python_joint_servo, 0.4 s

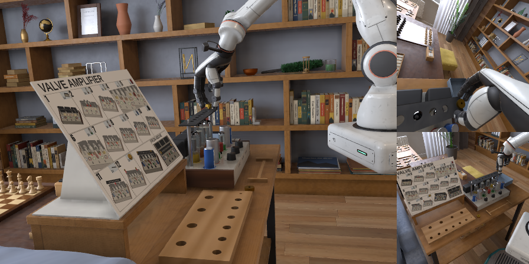R joints 39 12 114 -41 28 42, 503 -402 993, -1 0 -100, 49 -87 -1, 36, tips 21 37 177, 34 95 178, 9 95 177, -14 57 94, -30 56 85. Torso joints 533. Base. Camera 700 1028 1178, -10 -97 -20, -99 12 -6
arm.servo_j([0.684, 0.204, 1.985, -0.721, 0.480, 0.738])
arm.gripper.move(0.036)
arm.move_thumb(0.021, 0.037, 0.177)
arm.move_index(0.034, 0.095, 0.178)
arm.move_middle(0.009, 0.095, 0.177)
arm.move_ring(-0.014, 0.057, 0.094)
arm.move_little(-0.030, 0.056, 0.085)
torso.move(0.533)
base.move(0.000, 0.000, 0.000)

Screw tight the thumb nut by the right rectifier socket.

arm.servo_j([0.766, 0.193, 1.997, -0.149, 0.353, -0.011])
arm.move_thumb(0.022, 0.038, 0.177)
arm.move_middle(0.009, 0.096, 0.177)
